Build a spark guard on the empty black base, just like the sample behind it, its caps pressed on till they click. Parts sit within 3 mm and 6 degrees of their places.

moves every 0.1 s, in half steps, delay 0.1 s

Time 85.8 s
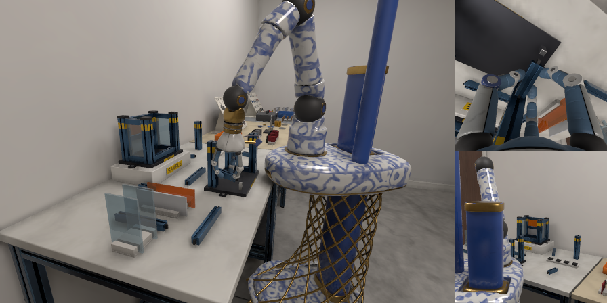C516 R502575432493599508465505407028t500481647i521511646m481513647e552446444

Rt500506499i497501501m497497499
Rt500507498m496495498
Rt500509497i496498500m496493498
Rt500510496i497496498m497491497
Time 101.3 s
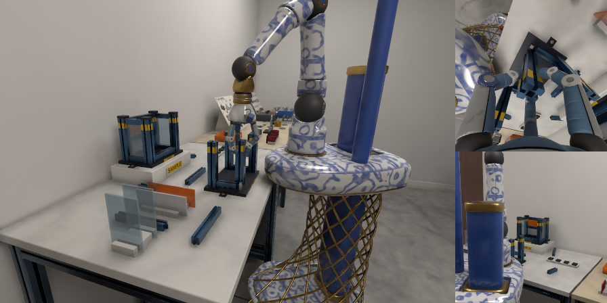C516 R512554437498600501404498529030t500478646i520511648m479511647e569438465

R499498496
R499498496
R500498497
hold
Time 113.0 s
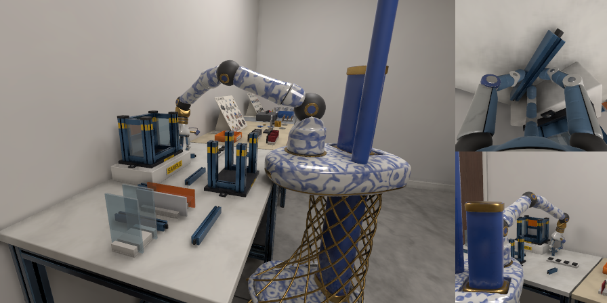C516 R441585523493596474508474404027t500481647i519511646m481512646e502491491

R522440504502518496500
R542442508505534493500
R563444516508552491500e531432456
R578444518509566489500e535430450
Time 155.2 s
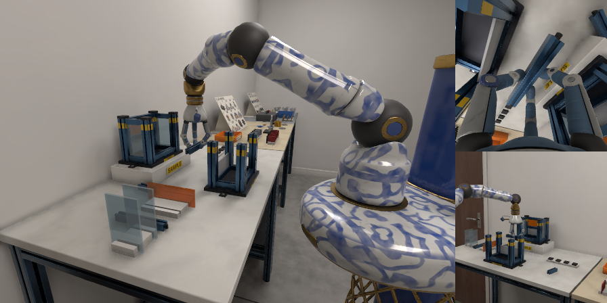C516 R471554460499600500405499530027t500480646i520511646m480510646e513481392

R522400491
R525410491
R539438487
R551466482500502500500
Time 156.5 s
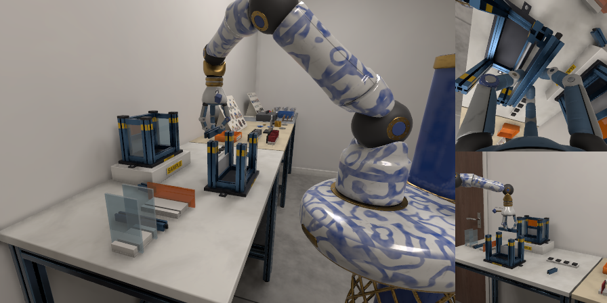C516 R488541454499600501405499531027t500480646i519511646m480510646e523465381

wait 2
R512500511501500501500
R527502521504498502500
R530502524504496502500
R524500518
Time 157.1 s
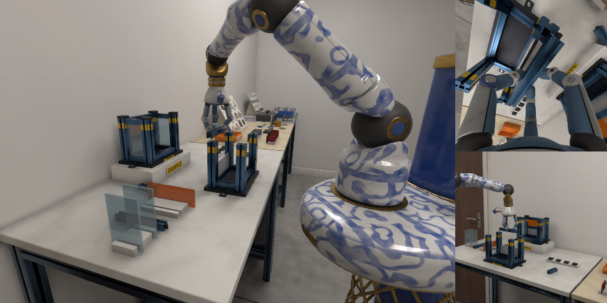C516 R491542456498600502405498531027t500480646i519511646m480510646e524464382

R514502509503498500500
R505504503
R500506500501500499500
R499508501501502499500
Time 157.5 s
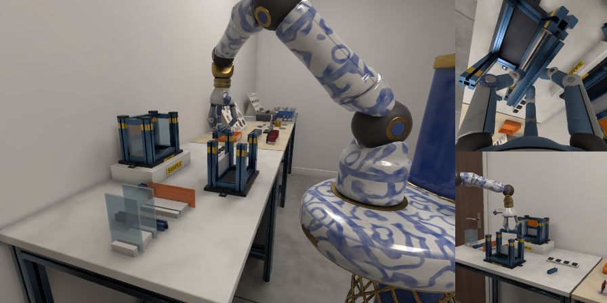C516 R495542459498600504404497529027t500480646i519511646m480510646e525463383

R499508499
R499508496500502500500
R497506497
R497506497
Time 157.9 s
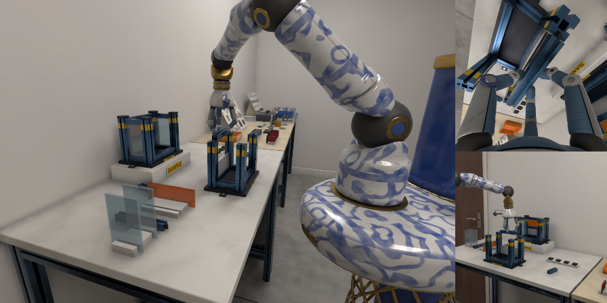C516 R494544459498600504405497530027t500480646i519511646m480510646e524464382

R499506499499500501500
R500506500496498501500
R501504501
R501504501
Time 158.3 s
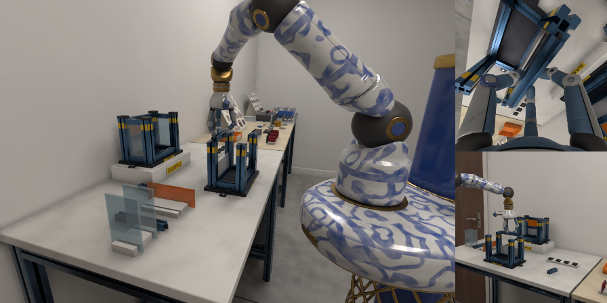C516 R494546458498600503405497530027t500480646i519511646m480510646e524464383

R501504501497500503500
R501504501
R501502501497500500500
hold
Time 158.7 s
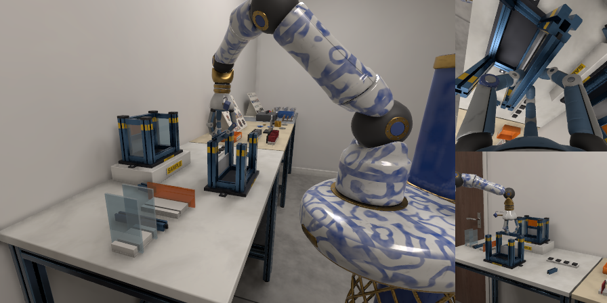C516 R494547459497600501405496530027t500480646i519511646m480510646e524464384

R500500500
hold
R500502500
R500520500
R500542500e484518501
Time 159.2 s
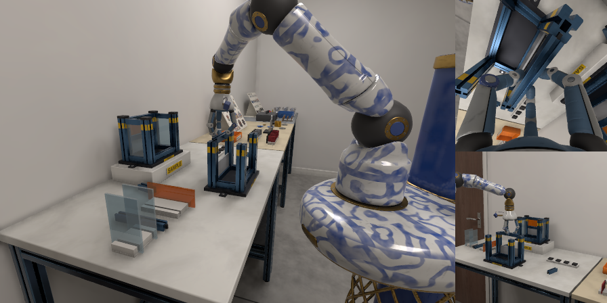C516 R494547459497600500405497530027t500480646i519511646m480510646e524465385

R500556500e479524503
R500560500
R501552501
R500542500
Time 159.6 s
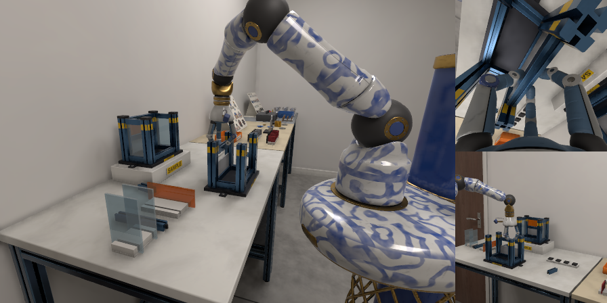C516 R494559459497600500405497530027t500480646i519511646m480510646e520469386

R500528500
R500516500
R500512500
R501510499
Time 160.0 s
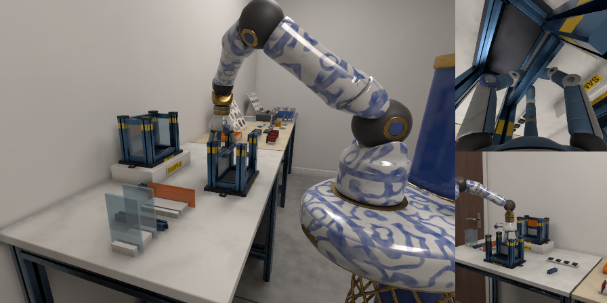C516 R494566459497600500405497530027t500480646i519511646m480510646e518471387

hold
R500502500
hold
hold
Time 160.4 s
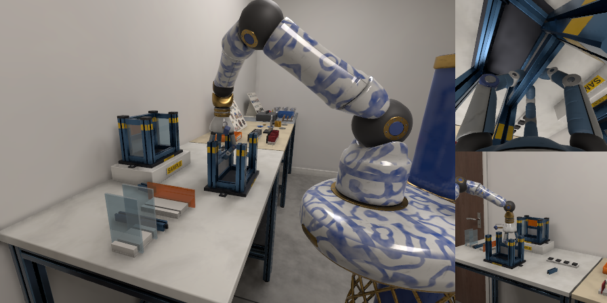C516 R494567459497600500405497530027t500480646i519511646m480510646e518472387

Rt500502501i500500501m500501501
Rt500501500i500500501
Rt500499500i501500500m499500500
Rt500499499m499499499
Rt500498499i502500499m498500499
Ri503501500m497501500
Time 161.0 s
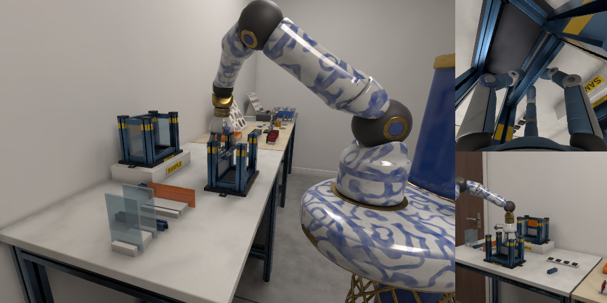C516 R494567459497600500405497530030t500478646i520512647m480512646e518472388

Rt500494500i506503500m494503500
Rt500493500
Rm497502500
Rt500498500
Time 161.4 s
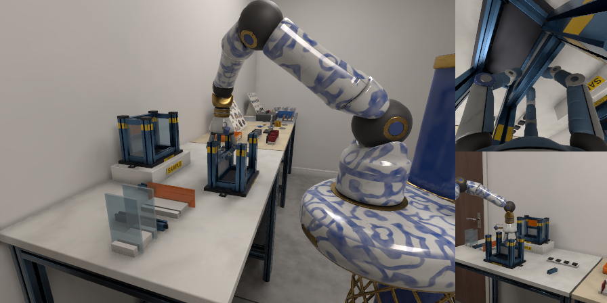C516 R494567459497600500405497530040t500473646i524514646m475514646e518472388

hold
R497500500m500501501
R496498501
R499486501
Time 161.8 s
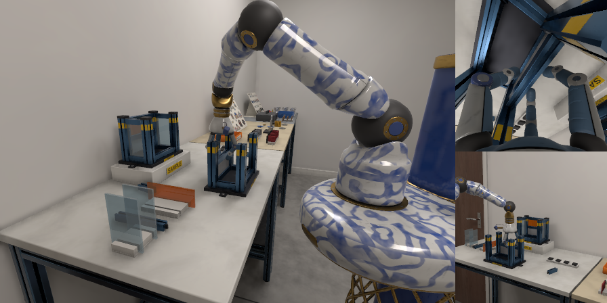C516 R494567459497600500405497530043t500471646i526515646m474515646e518472388

R500472500
R499456499t500499501e510486491
R496444496500504500500e511484485
R487432482499516501500e513482475
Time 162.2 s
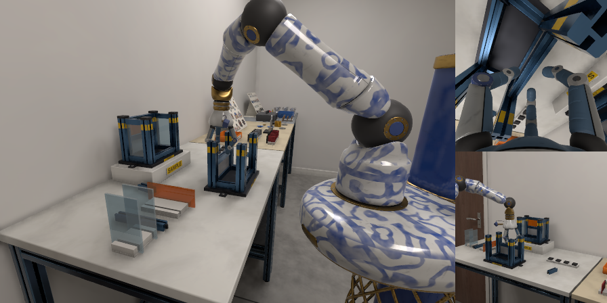C516 R493560459497600500405497530044t500470647i526515646m474515647e519470387

R476426468497530500500
R468432456499538499500
R463442450499544499500
R457462440497554497500
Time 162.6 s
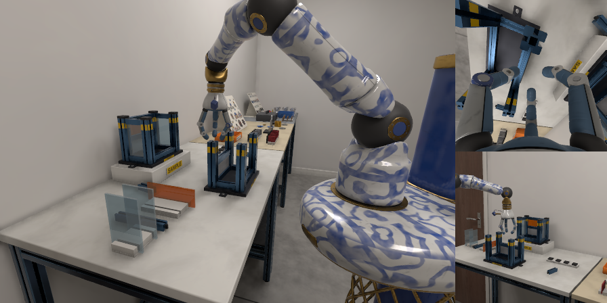C516 R488545451497600501415497552044t500470647i526515646m474515647e522466379

R450486432497562497500
R446508430497564500500e480530448
R450524432497562500500e476538449
R453540435499560499500
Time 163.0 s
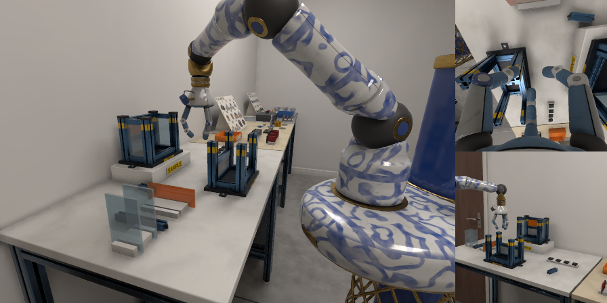C516 R477543437498600500447499585044t500470647i526515646m474515647e520469368

R453552435499560499500
R451558436499558501500
R452558438499558501500
R455556438500558500500e482552462
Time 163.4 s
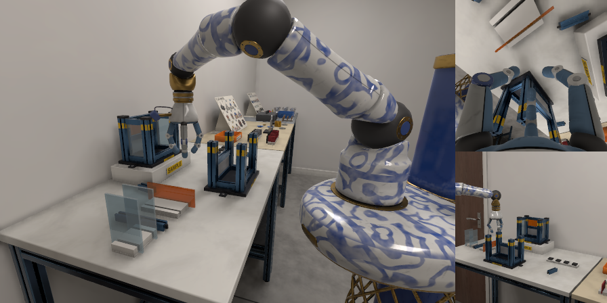C516 R466554422499600500489500599044t500470647i526515646m474515647e515479359

R458552441500554500500e485552465
R464544451499544501500e489540475
R475530466499532501500
R487516482500516500500
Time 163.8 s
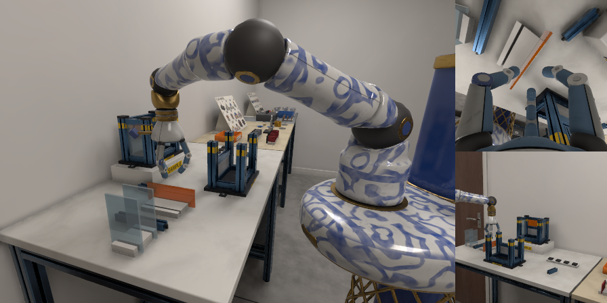C516 R458565411500600500527500596044t500470647i526515646m474515647e512490351

hold
hold
hold
hold
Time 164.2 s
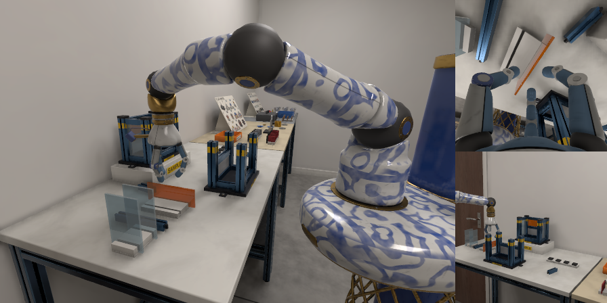C516 R457566409500600500531500595044t500470647i526515646m474515647e511491350

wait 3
R505522503t500502499i499499500m501499499
R511546503t500506498i494496498m506496498
R507550502t500503500i499499500m502498500
R503540500t500503499i496498499m504498499
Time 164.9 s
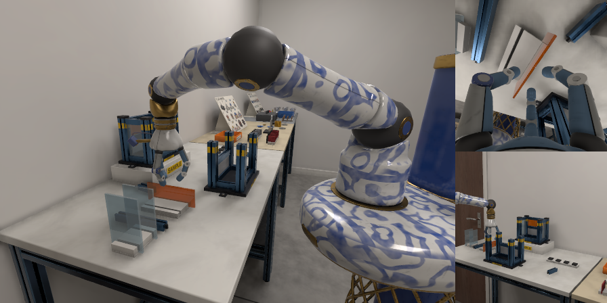C516 R458571410500600500531500595041t500472646i525514646m476514646e511493350

R500522500t500507498i491495497m509495497
Rt500499501i501500501m499500501
Rt500498501
Ri505503502
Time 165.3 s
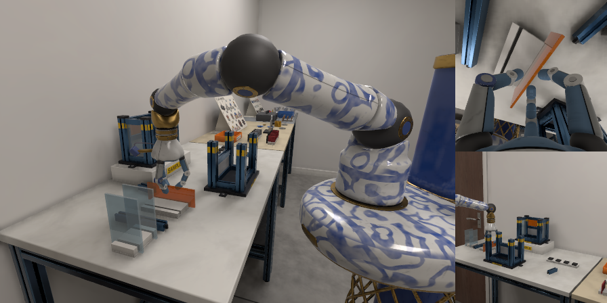C516 R458577410500600500531500595027t500477645i518510644m482511644e510495350

Rt500509500i493496501m507496501
Rt500508503i493496501m507496501
Rt500508502i493496501m508496500
Rt500511499i494497499m506497499
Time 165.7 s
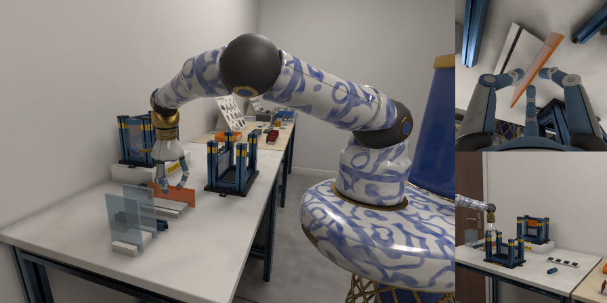C516 R458577410500600500531500595025t500480647i518510647m482510647e510495350

Rt500511498
hold
Rt500505499i498499500m502499500
Rt500506499i497497500m503497500
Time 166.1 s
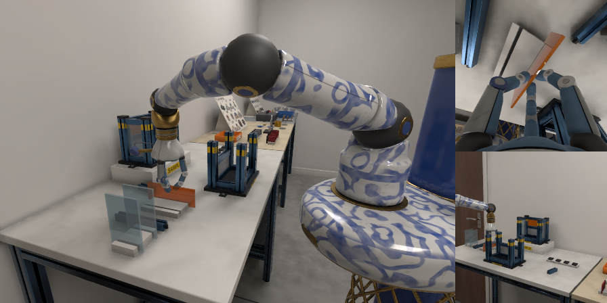C516 R458577410500600500531500595012t500490647i513508647m487508647e510495350

Rt500507497i495495499m504496499
Rt500508496i494494498m505494498
Rt500509495i493492497m505493496
Rt500509494i494491495m505492495
Rt500510493m504492495
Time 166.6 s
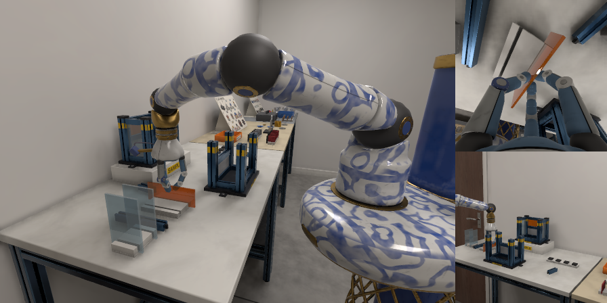C516 R458577410500600500531500595009t500491647i511508648m488508648e510495350

R500496500
R500480500e503496497
R500462500e506488497
R500448500e508478500
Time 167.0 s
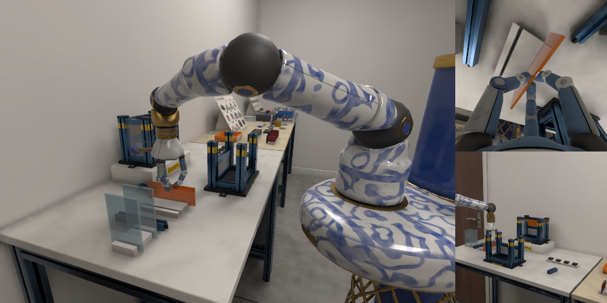C516 R458575410500600500531500595008t500491646i511507647m488507646e510495350

R501438504500498500500e510472505
R509426513500488500500e512464511
R516414524500478500500e515454519
R518408529500474500500e514452525
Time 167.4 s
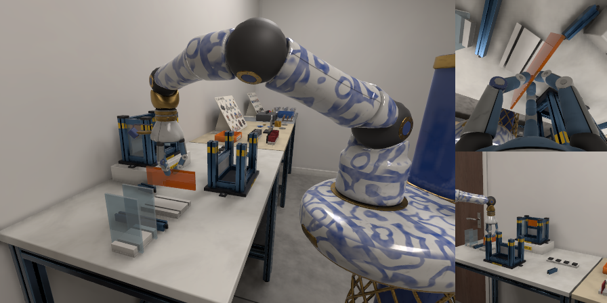C516 R459562411500600501527500596008t500491646i511507647m488507646e513488351

R518408529499472499500e517454528
R518410529499470499500e517458531
R519412534500468500500
R525428542501462499500
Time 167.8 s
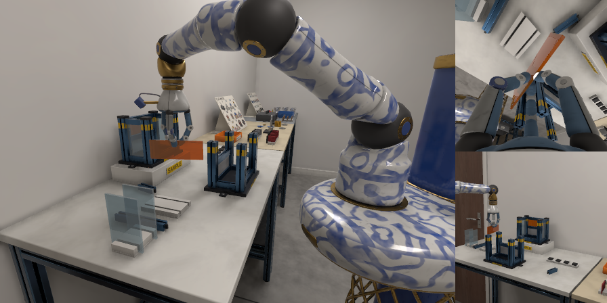C516 R463541417499600500505500600008t500491646i511507647m489507646e516478356

R531448553501452499500
R536466564500440500500
R540478572500432500500e510474547
R544484573501430499500e510480547
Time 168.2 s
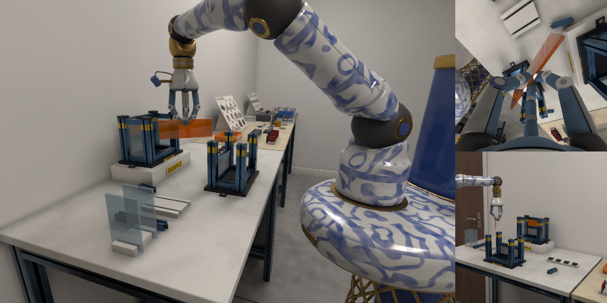C516 R469529429499600500469499595007t500491646i511507646m489507646e520469365

R543486572501430499500e514478549
R543484572503430500500e514478552
R540488572503432500500
R536502561501440499500
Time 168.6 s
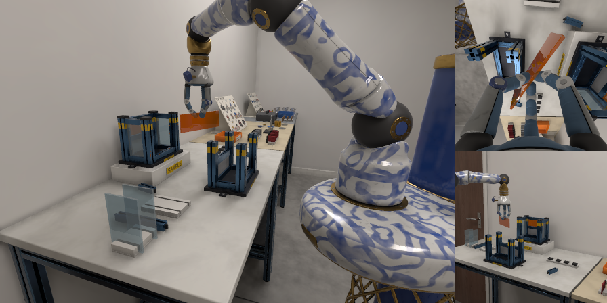C516 R479525445499600501425499566007t500491646i511507646m489507646e523465376

R530518551501452499500
R519532534501468499500
R510536518501482499500
R504522507
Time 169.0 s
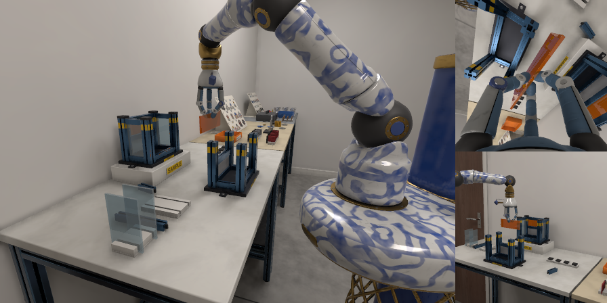C516 R485529456499600501406499534007t500491646i510507646m489507646e525463385

R501506501501498501500
hold
hold
hold
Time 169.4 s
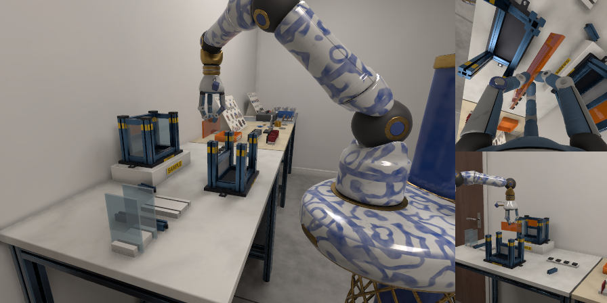C516 R486532457499600501405498530007t500491646i510507646m489507646e525463385

hold
hold
R520502501500500497500
R539502505e507492493
R541500506
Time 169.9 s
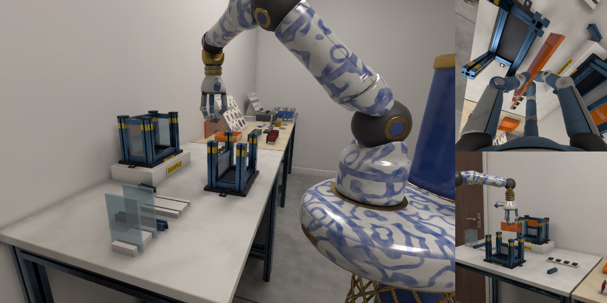C516 R489532457500600501405499530007t500491646i510507646m489507646e525463385

R534502505500502497500
R518504502
R506506500503500497500
R500508500
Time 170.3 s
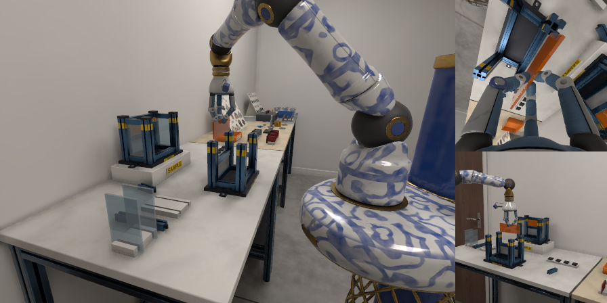C516 R495533458501600502405500531007t500491646i510507646m489507646e527461384

R499508499500502500500
R497506497
R499504496
R499504496
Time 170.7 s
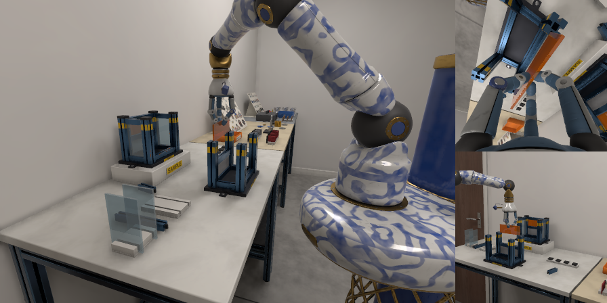C516 R494535458501600502405500532007t500491646i510507646m489507646e527462383

R500506500497498500500
R501506501
R500504503497498503500
R501504501497500503500
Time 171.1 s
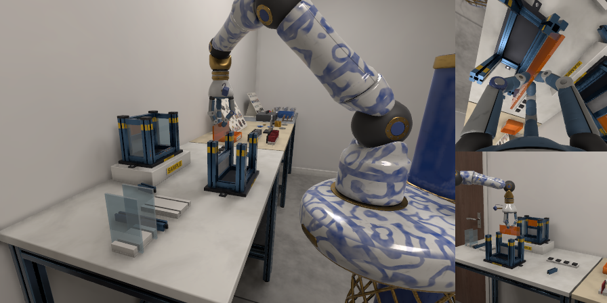C516 R494536458501600501405501531007t500491646i510507646m489507646e526462384

R503504503496502501500
hold
hold
R500500500
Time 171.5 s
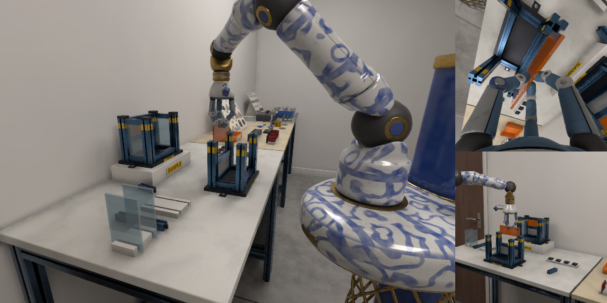C516 R495537458500600498405501531007t500491646i510507646m489507646e526462385

hold
R500502500
R500518500
R500534500
R501546501
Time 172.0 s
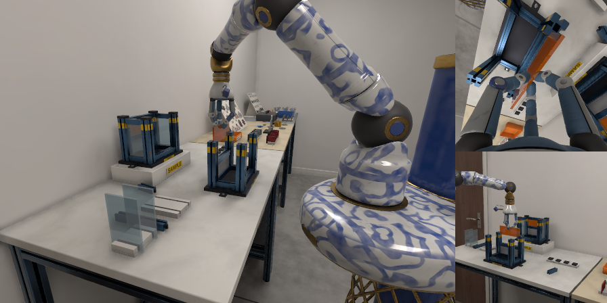C516 R495539458500600498405500531007t500491646i510507646m489507646e526463385

R501550501e483518499
R500544500
R500534500
R500522500
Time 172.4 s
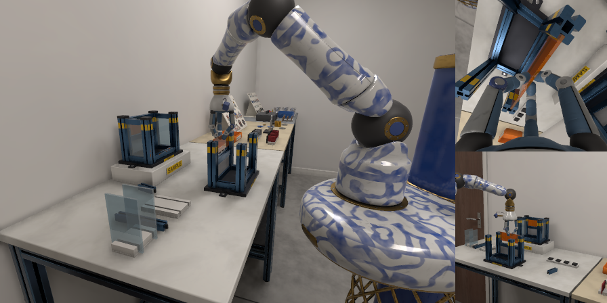C516 R495549458500600498405501531007t500490646i510507646m489507646e523466386

R500516500
R500512500
R500510500
hold
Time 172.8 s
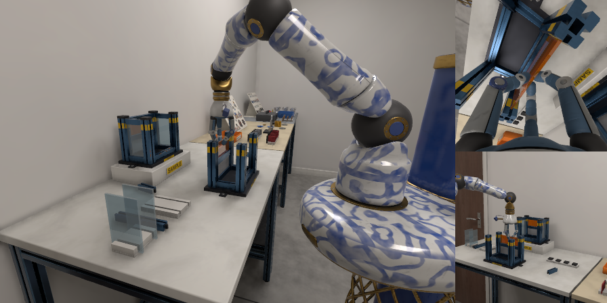C516 R495553458500600498405501531007t500490646i510507646m489507646e522467386

hold
Rt500502501i503500501m498500502
Rt500504501i505501501m498501503
Rt500506501i506501502m499500503
Rt500507499i506499501m499499502
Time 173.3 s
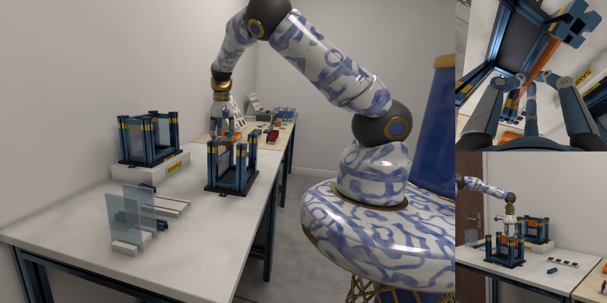C516 R495554458500600499405500531009t500490648i511508647m488508647e522467386

Rt500508497i503497501m500497500
Rt500507495i500495500m500494498
hold
hold
hold
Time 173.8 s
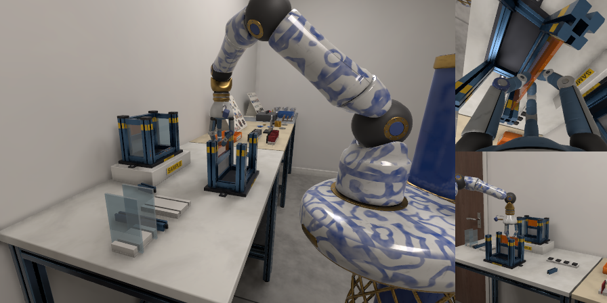C516 R495554458500600498405501531011t500492648i514508648m487508648e522467386

R497502500t500500499i498499499m501499499
R496496501t500501500i499500500
R497472500t500500501i501500500m499500500
R497446497500498500500t500500499i502501500m498501500
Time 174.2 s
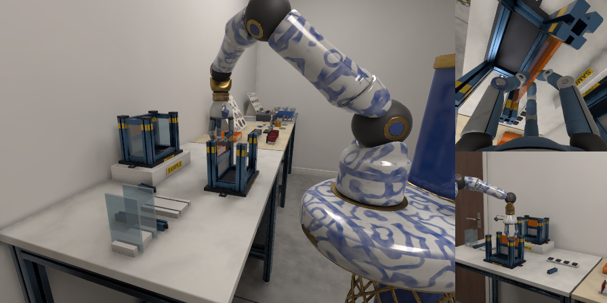C516 R494553459500600498405501531012t500490648i514509648m488508648e521468387

R494436487500492500500t500499499i503501500
R487444471500486500500t500498499i503502500m497502500e517480477
R476464449500476500500t500493500i505502500m495503500e515482463
R467486430500464500500t500488499i508504499m492504499e515482457
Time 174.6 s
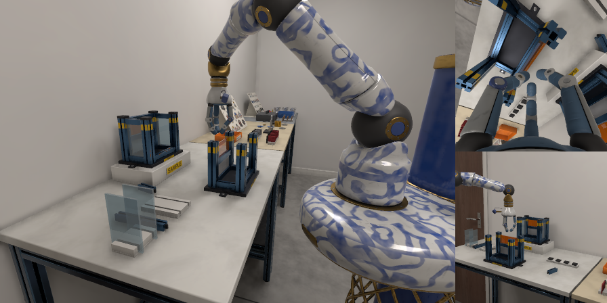C516 R492541454500600499403500523017t500488648i516510648m485510648e525463383

R461500417500458500500t500486499i510505499m490505499e517484453
R455506408500454500500i506504499m493503499e517488453
R453508405500454500500i502501500m497501500
R453510405500454500500
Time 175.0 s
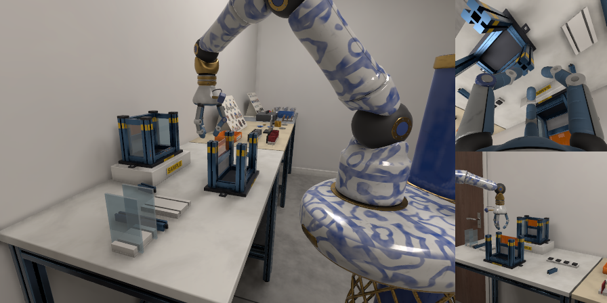C516 R483541435500600499400500490039t500474647i525514647m476514646e529459373

R456510406500452500500
R456510406499452501500
R454510404499454501500e505504466
R453510405500454500500e499508466
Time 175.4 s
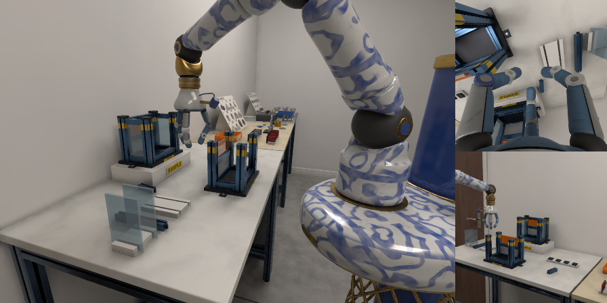C516 R473543414500600499410500456039t500473647i524514647m476514647e532458365

R454510407500452500500e497508470
R455510408500452500500
R456510406500454500500
R454510404499454501500
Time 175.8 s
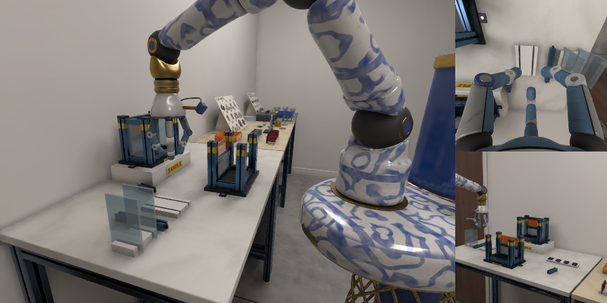C516 R463545393501600500432501427039t500473647i524514647m477514647e532460358

R454510407499454501500
R457510413499456501500
R466510429500464500500e486524478
R476506446499472501500
